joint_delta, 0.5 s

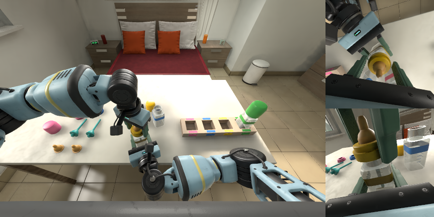R joints 74 9 -99 109 -36 -81 -92, 446 104 53, 91 37 -17, 37 -93 0, 51. L joints 111 31 -85 115 85 -94 -125, 432 99 120, 0 0 -100, 46 89 0, 66. Torso joints 391. Base. Head 0 49. Camera 198 0 512, 66 0 -75, 0 -100 0

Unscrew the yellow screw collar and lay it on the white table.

R500500500500500500500489 L500500500500500500498478 B500500500
